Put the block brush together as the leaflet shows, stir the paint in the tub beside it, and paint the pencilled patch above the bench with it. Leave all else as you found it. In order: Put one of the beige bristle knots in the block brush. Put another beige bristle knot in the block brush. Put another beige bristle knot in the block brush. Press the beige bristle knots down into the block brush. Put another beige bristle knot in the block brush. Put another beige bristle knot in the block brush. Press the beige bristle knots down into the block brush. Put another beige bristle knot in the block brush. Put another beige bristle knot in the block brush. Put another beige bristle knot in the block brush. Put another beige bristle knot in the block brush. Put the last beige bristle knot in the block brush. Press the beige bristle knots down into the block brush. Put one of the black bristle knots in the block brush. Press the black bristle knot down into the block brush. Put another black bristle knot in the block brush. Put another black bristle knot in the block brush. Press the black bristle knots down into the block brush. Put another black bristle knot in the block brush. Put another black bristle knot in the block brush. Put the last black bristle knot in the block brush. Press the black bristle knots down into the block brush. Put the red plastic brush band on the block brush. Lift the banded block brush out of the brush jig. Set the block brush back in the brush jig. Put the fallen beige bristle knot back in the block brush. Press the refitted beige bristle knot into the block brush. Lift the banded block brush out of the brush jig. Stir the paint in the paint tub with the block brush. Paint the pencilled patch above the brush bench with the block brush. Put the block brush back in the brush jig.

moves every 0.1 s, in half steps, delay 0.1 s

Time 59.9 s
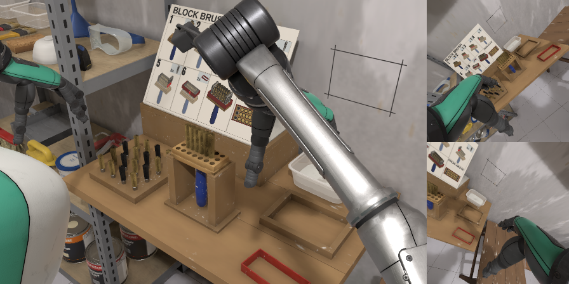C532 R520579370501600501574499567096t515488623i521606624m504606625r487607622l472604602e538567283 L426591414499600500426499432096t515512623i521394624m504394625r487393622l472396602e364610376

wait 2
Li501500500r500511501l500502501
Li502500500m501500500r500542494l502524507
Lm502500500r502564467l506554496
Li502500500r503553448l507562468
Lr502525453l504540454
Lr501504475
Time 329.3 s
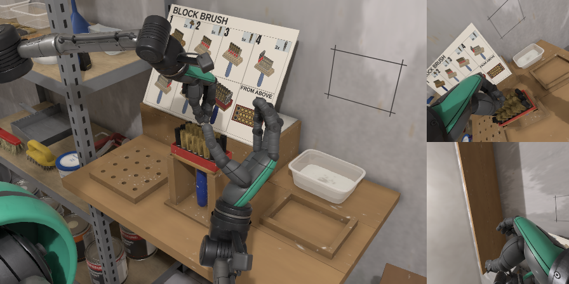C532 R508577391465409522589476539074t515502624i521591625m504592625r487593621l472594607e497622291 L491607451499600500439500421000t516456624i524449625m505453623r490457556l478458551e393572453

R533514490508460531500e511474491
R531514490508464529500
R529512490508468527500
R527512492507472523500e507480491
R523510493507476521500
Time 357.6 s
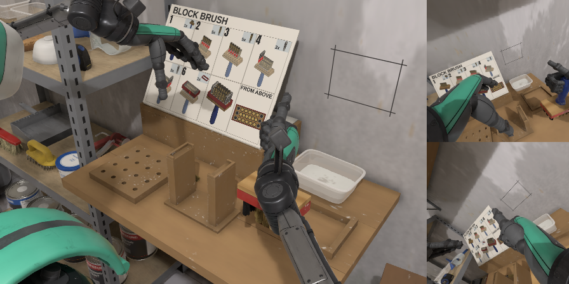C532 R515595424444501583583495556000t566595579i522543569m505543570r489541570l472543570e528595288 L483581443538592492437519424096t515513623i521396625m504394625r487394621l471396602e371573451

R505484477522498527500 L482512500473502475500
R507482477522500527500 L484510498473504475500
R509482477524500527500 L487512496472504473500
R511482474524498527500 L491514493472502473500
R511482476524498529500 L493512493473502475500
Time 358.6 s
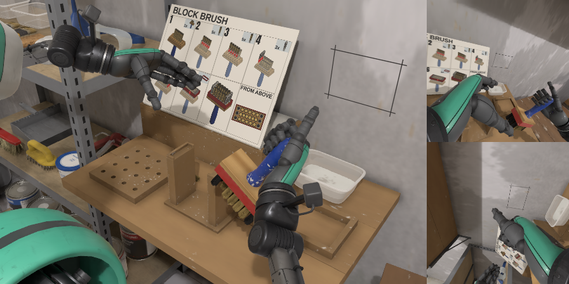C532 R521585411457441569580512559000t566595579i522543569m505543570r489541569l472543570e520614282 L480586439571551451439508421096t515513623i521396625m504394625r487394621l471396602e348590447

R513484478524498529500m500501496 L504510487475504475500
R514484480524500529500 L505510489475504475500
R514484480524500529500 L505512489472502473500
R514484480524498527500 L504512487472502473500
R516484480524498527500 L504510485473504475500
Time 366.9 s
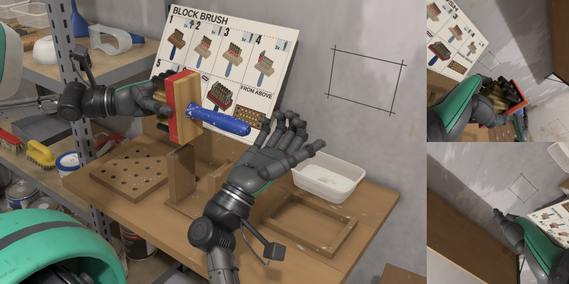C532 R528578395516403519566525571000t564596579i523580605m505584611r487579606l468568591e509633290 L482589433578501437437500422055t516489624i520420625m504419625r487419621l472413609e346605443

R534500469
R514498486 Lt501481498m500506499
hold
hold
hold
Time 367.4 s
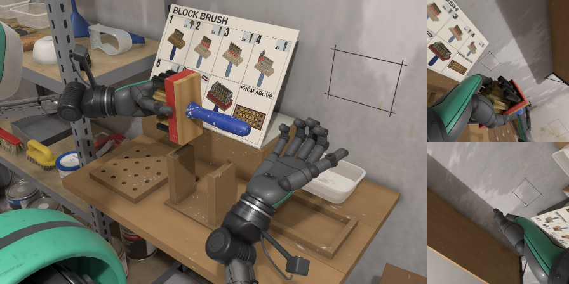C532 R532578391517403518566525571000t564596579i523580605m505584611r487579606l468568591e511629285 L482589433578501437437500422055t516490624i520420625m504419625r487419621l472413609e346605443

L498504498510500513500
L494510499520500526500
L492510501524500529500
L492512501524500529500
L494514501524500531500
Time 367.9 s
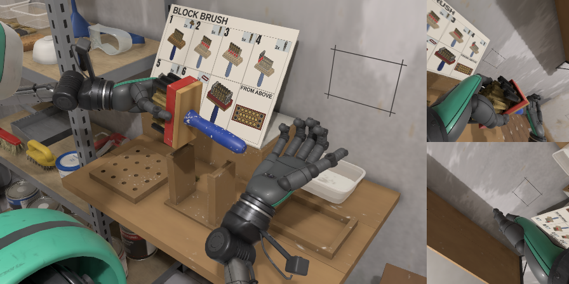C532 R532578391517403518566525571000t564596579i523580605m505584611r487579606l468568591e511629285 L481592433576522439437500422055t516490624i520420625m504419625r487419621l472413609e345598445

L494514503524500531500
L496514503524500531500
L498514500524500531500e520476512
L500514500524500529500t500480498r501503500
L500514500524500529500
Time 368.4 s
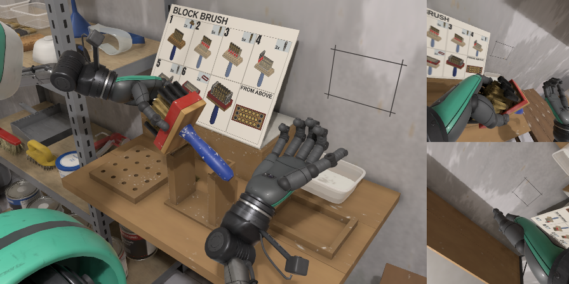C532 R532578391517403518566525571000t564596579i523580605m505584611r487579606l468568591e511629285 L479598434565554447438499422055t516490624i520420625m504419625r487419621l472413609e348592447

L500516502524500531500
L501516504524500531500
L505514505524500529500
L506516503524500529500
L506516503524498531500
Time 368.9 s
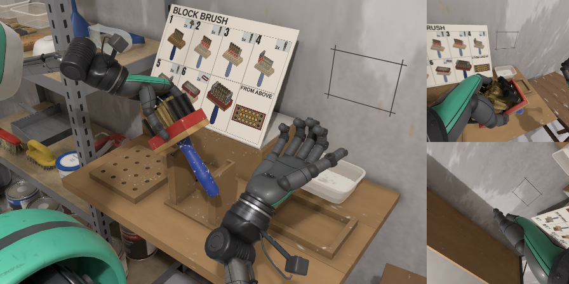C532 R532578391517403518566525571000t564596579i523580605m505584611r487579606l468568591e511629285 L480603435547580462438500422055t515490625i520420625m504419625r487419622l472413609e358587450

L507514505524498531500
L507514505524500531500e553470503
L507514507524500529500
R500500498 L509512507524500529500
L511516505522500531500
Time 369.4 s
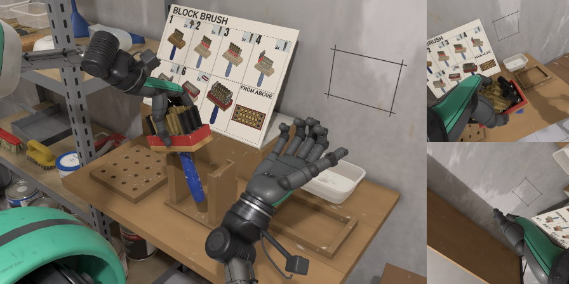C532 R532578391517403518566525571000t564596579i523580605m505584611r487579606l468568591e511628285 L481609438520597484438500421055t515490625i520420625m504419625r487419622l472413609e374580451

L515514506524500531500
L518516512524500529500
L526524527516500518500
L536536542507500509500e535504493
L538544547
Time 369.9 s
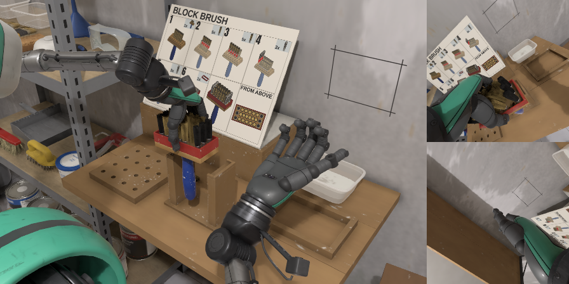C532 R532578391517403518566525571000t564596579i523580605m505584611r487579606l468568591e511628285 L485615443500600499439500421055t516490625i520420625m504419625r487419622l472413609e386577449

L534540542
L520526526
hold
hold
hold
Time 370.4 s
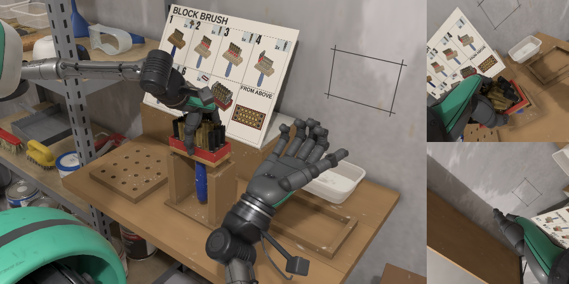C532 R532578391517403518566525571000t564596579i523580605m505584611r487579606l468568591e511628285 L491622450499600500438499421055t516490625i520420625m504419625r487419622l472413609e391580449

hold
hold
L502504500502500502500
L502510500504500501500
L502514500504498501500
L502512500504498501500
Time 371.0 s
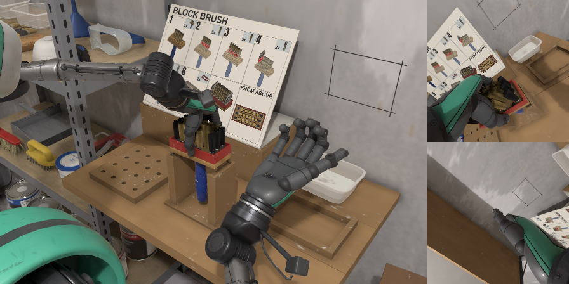C532 R532578391517403518566525571000t564596579i523580605m505584611r487579606l468568591e511628285 L491624450499600501439500421055t516490625i520420625m504419625r487419622l472413609e392581448

L500506500
Lt499480497i501510499
hold
hold
hold
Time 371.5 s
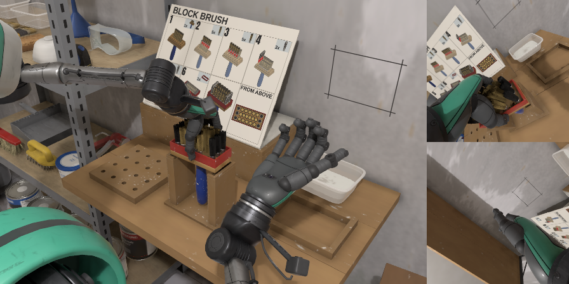C532 R532578391517403518566525571000t564596579i523580605m505584611r487579606l468568591e511628285 L491625450498600503439501421055t515490625i521420625m504419625r488419622l472413609e392581448

hold
L500496500
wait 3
L498498500
L498500502t500481498
L498504502
L500508502
L500510500
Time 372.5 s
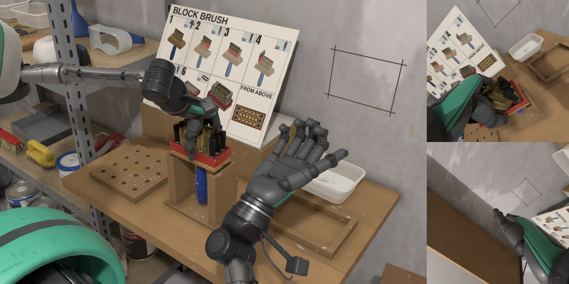C532 R532578391517403518566525571000t564596579i523580605m505584611r487579606l468568591e511628285 L491626451498600503439501421055t515490624i521420625m504419625r488419622l472413609e392582448

L500508498
L500504498
hold
hold
L498502500
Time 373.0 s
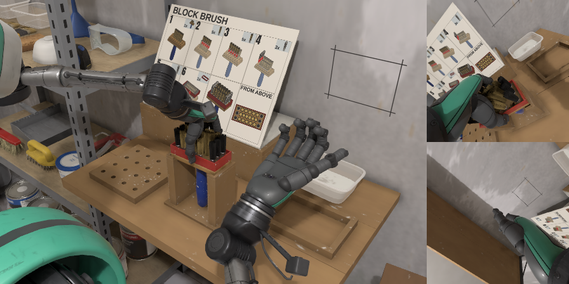C532 R532578391517403518566525571000t564596579i523580605m505584611r487579606l468568591e511628285 L491628451498600503439501421055t515490624i521420625m504419625r488419622l472413609e392582448

L498504500
L498504500
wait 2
L498502500t500490500i500505500m500503500r500501500
Lt500499500i500500501m500501500r500500501
L498500500t500501500i500499500m500499500r500499500l500499500
L498494500t500501500i500498500m500498500r500498500l500498500
L498470500t500502500m500498500r500498499l501499500e502480500
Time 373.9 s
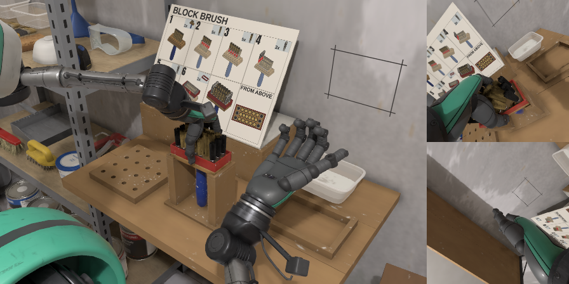C532 R532578391517403518566525571000t564596579i523580605m505584611r487579606l468568591e511628285 L491628451498600503439501421057t516491625i522419626m504418625r488418622l472413609e392582448

L498442500t500503500i500497500m500497500r500497500l500498499
L496422503t500507500i500491500m500492500r500491500l500493497
L493416507t500511500i500487500m500487500r500487500l499488495
L484418518497502496500t499509500l500493498
L476426533495506491500l501499500
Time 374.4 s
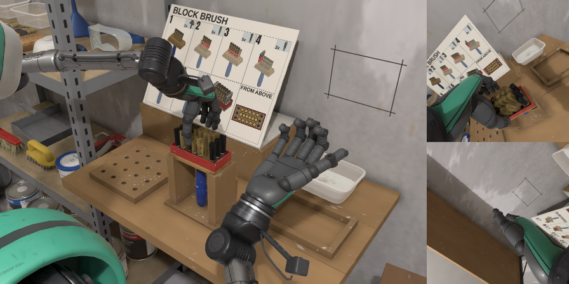C532 R532578391517403518566525571000t564596579i523580605m505584611r487579606l468568591e511629285 L490614452498600503439501421073t516498625i522409626m504410626r488409622l472405607e392576448

L468446551490512487500t500501500l500501501e441492512
L462466562488514483500
L462486563488512483500
R500496500 L467492555490510485500
L480500533495506493500
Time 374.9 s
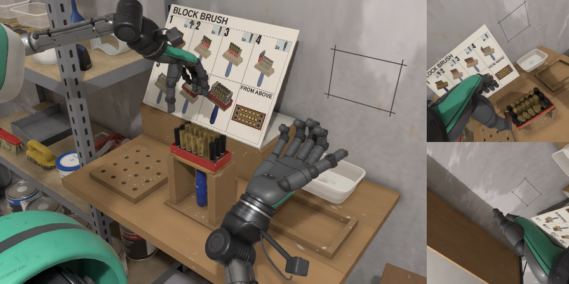C532 R532578391517403518566525571000t564596579i523580605m505584611r487579606l468568591e511629285 L482601466511599493432503427084t515503625i522404626m504404625r488403622l472404607e375577451

hold
hold
L500500500500500500500
L500500500
hold
